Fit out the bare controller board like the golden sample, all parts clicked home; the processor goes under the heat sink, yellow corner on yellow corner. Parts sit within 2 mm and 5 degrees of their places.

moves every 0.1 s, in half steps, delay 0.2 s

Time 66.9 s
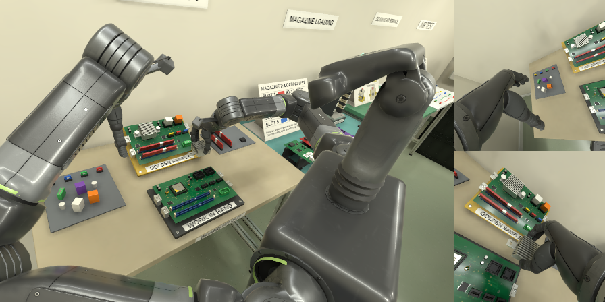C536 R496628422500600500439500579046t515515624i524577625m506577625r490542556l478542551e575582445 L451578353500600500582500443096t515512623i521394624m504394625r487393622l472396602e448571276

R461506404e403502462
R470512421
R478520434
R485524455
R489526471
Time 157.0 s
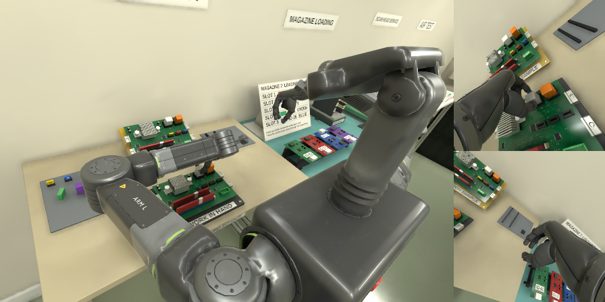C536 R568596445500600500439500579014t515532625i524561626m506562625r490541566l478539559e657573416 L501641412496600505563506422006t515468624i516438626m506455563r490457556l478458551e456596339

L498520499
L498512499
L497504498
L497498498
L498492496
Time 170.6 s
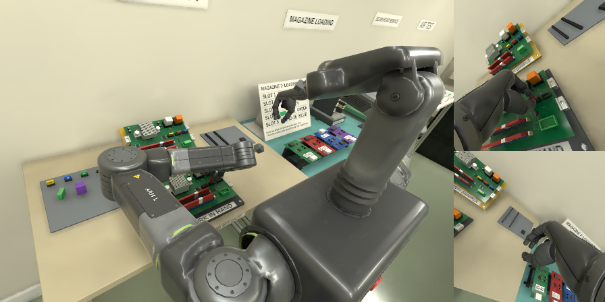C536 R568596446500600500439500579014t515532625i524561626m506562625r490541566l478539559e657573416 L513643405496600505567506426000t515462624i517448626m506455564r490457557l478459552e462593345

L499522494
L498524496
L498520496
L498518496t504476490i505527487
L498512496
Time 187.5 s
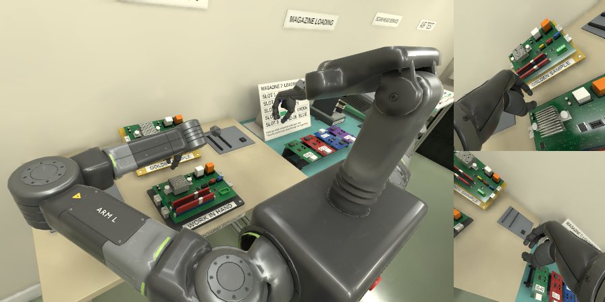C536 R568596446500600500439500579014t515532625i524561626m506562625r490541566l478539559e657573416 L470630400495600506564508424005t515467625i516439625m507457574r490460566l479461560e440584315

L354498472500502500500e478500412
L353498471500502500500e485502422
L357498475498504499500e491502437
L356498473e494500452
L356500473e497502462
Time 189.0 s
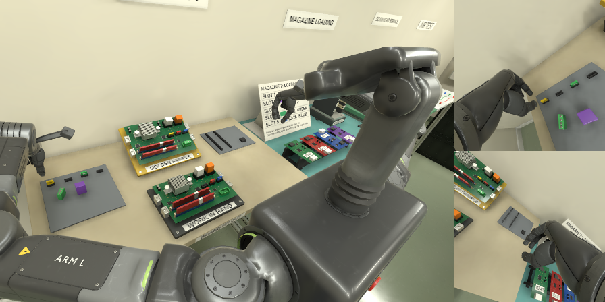C536 R568596446500600500439500579014t515532625i524561626m506562625r490541566l478539559e657573416 L383640385497600504561504421005t515467625i516439625m507457574r490460566l479461560e435590294

hold
hold
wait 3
L503498500
L504496501
hold
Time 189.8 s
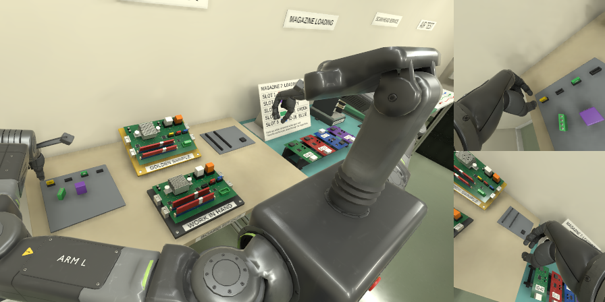C536 R568596446500600500439500579014t515532625i524561626m506562625r490541566l478539559e657573416 L382642384497600504561505421005t515467625i516439625m507457574r490460566l479461560e435591294

hold
hold
L506510505500498500500
L513524510500496500500e502502507
L515534510
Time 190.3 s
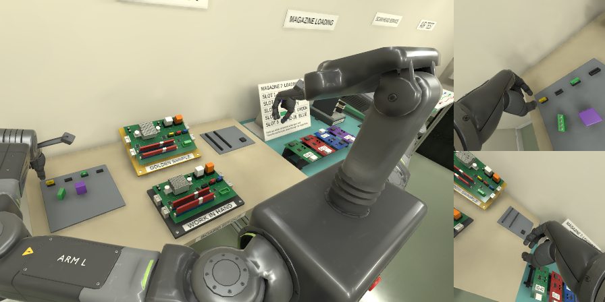C536 R568596446500600500439500579014t515532625i524561626m506562625r490541566l478539559e657573416 L383643385497600504561505421005t515467625i516439625m507457574r490460566l479461560e435591294

L511532506
L506528502
L501522498
L500510497
hold
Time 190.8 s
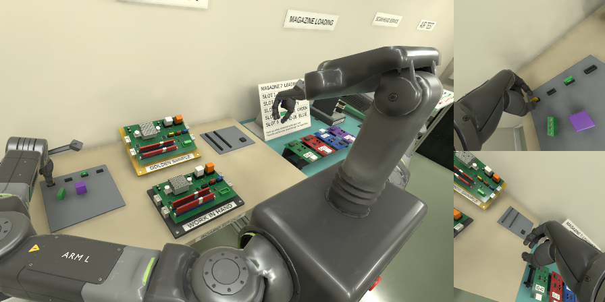C536 R568596446500600500439500579014t515532625i524561626m506562625r490541566l478539559e657573416 L385650387497600503562504422005t515467625i516439625m507457574r490460566l479461560e436593296

hold
Lt500496500i500501501
Lt500494500i500503501
Li500504500
Lt500494500i500507500
Lt500495500i501507500
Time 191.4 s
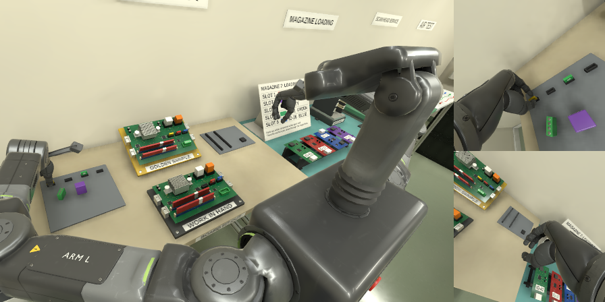C536 R568596446500600500439500579014t515532625i524561626m506562625r490541566l478539559e657573416 L385651387497600503562505422000t515463625i516441626m507457574r490460566l479461560e436593296

L501498498t500498500i501507500
Lt501495498i501505498
Lt501489496i501508496m500500497r500500497l500500498
Lt501487495i501508496l501500497
Lt501487496i502510496m500500497
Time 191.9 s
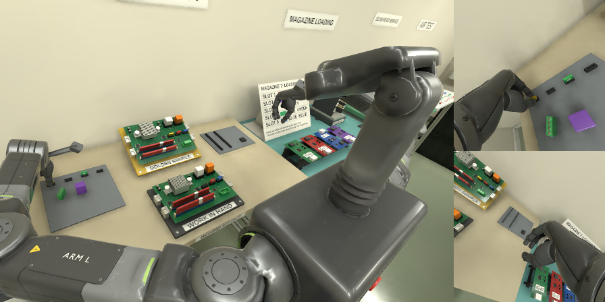C536 R568596446500600500439500579014t515532625i524561626m506562625r490541566l478539559e657573416 L385651387497600503562505422000t515461625i516445626m507457573r490460565l479461559e436594296

Lt501489497m500500497r500500497l501499497
Lm500500497
Lm500500497r500500497l500500498
Lt501489496m500500497r500500497l500500498
L501486498
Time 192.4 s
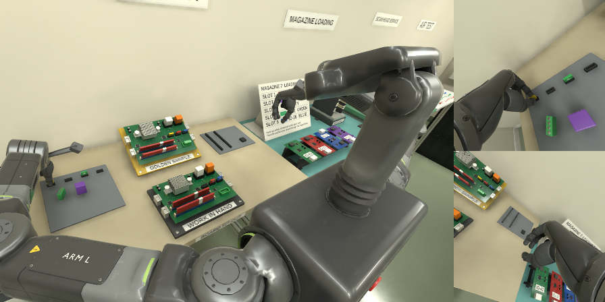C536 R568596446500600500439500579014t515532625i524561626m506562625r490541566l478539559e657573416 L385651387497600503562505422000t515460625i516444626m507457568r491460561l479460555e436594296

L501468498m500500497r499499497l500499498
L504442498
L511422499
L537414501m500499498r500499499l500499498
L572418506502498501500e495462473
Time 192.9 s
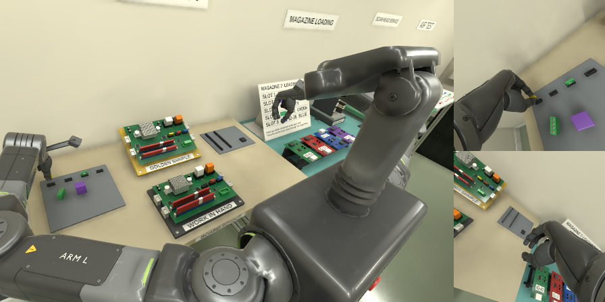C536 R568596446500600500439500579014t515532625i524561626m506562625r490541566l478539559e657573416 L386642387497600504562505422000t515459625i516444626m507456565r490459557l479459552e435590294

L607436510e497466472
L629458510t502489497r500499499
L641480511501500498500
L643492513503498500500
L647496513
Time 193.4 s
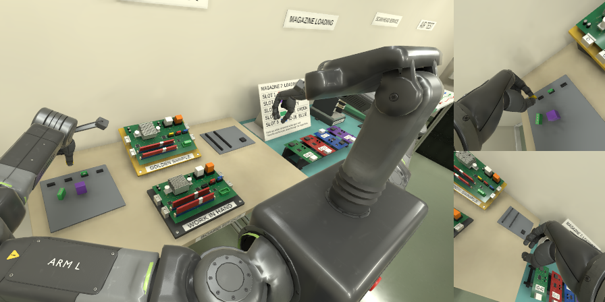C536 R568596446500600500439500579014t515532625i524561626m506562625r490541566l478539559e657573416 L411628389496600505563507423000t515459625i516444626m507455563r490458556l478458551e435584289

L647500513502498501500e502494530
L644500514
L643500513502498501500
L644498514
L643498513502498501500e517496582
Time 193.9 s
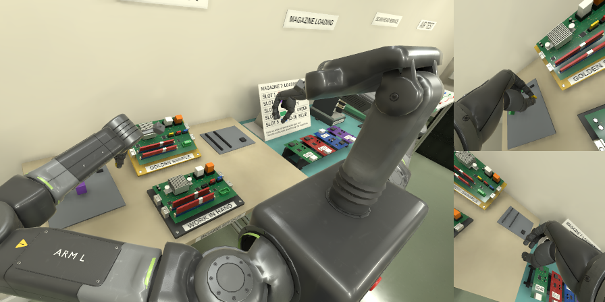C536 R568596446500600500439500579014t515532625i524561626m506562625r490541566l478539559e657573416 L446628393494600507565509424000t515459625i516444626m507455563r490458556l478458551e435583296

L644498514502498501500e524494595
L644498511502498501500e534494603
L641500511e545500609
L633502512502500501500e553502608
L619510510e559508600
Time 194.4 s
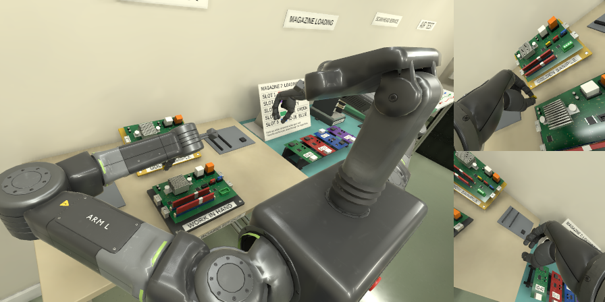C536 R568596446500600500439500579014t515532625i524561626m506562625r490541566l478539559e657573416 L481628397493599509566511425000t515459625i516444626m507455563r490458556l478458551e442583319

L606516507e559512587
L585526505501498498500e553516569
L566536503
L540540501
L518538499
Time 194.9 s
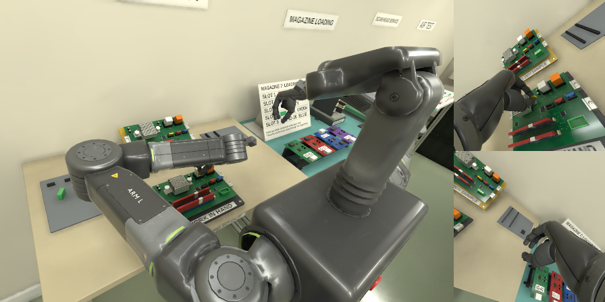C536 R568596446500600500439500579014t515532625i524561626m506562625r490541566l478539559e656573416 L505633399492599510566512426000t515459625i516444626m507455563r490458556l478458551e455586339

L504532498
L501520498
L498510499t503489496r500499500
L498504499
hold
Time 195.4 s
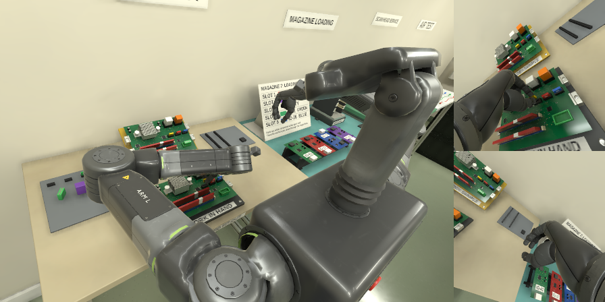C536 R568596446500600500439500579014t515532625i524561626m506562625r490541566l478539559e656573416 L508640400493599510566512426000t515459625i516444626m507455563r490458556l478458551e457591341

hold
L500498497
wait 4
L498498496
hold
hold
hold
L498502496
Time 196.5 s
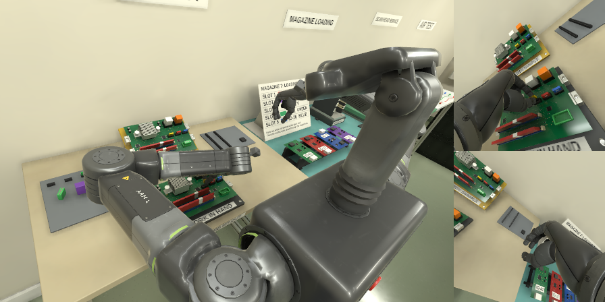C536 R568596446500600500439500579014t515532625i524561626m506562625r490541566l478539559e656573416 L508641399493599510566512426000t515459625i517444626m507455563r490457556l478458551e457591341

L498506496499502502500
L498508496
L500506497
L500506497
L500508497
L498508499
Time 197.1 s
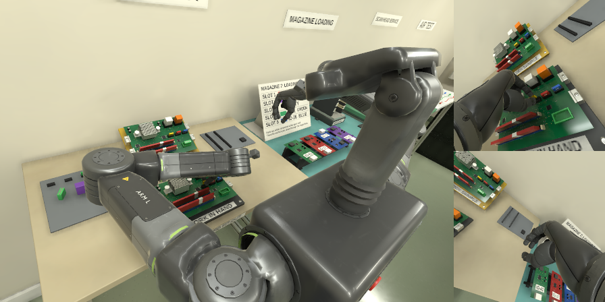C536 R568596446500600500439500579014t515532625i524561626m506562625r490541566l478539559e656573416 L508642399492599509566512425000t515459625i517444626m507455563r490457556l478458551e457592341

L498508499
hold
hold
hold
Lt503483493i502516494l500500501
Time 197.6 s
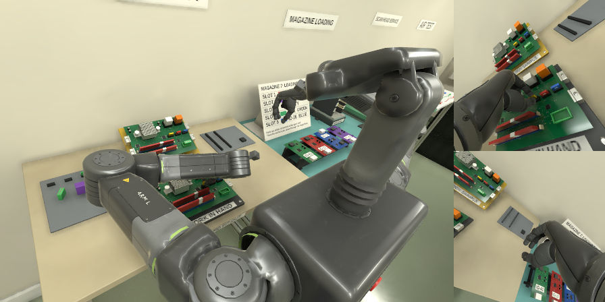C536 R568596446500600500439500579014t515532625i524561626m506562625r490541566l478539559e656573416 L508643399492599509566512426000t516459625i517444626m507455563r490457556l478458551e457592341

L498506499t504475488i504524489
L498510499t504473487i505526488
L498514499t504474488
L500516497
L500520497
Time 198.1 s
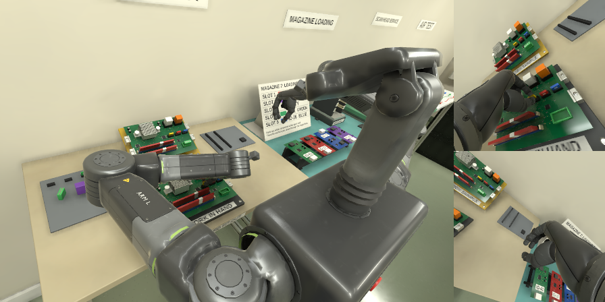C536 R568596445500600500439500579014t515532625i524561626m506562625r490541566l478539559e656573416 L508644399492599510566513426000t515457624i516444626m507455563r490457556l478458551e457593341

L498522499
L497524498
L497520498
L497518498t503476489i505527487l500500499
L496512499e502498501
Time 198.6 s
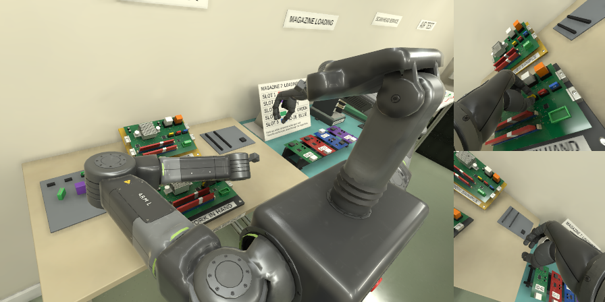C536 R568596445500600500439500579014t515532625i524561626m506562625r490541566l478539559e656573416 L508645399492599510566513426000t515457624i516443626m507455563r490457556l478458551e457594341

L496504499
L496498499
L498494499
L498494499
hold
